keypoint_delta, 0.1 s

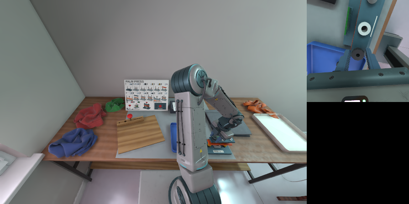R 398 617 337, 0 100 0, 30 0 -95, 36. Base. Head 0 42. Camera 1553, 0 67 74, 100 0 0

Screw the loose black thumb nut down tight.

R500501500485499493515499507 B500500500
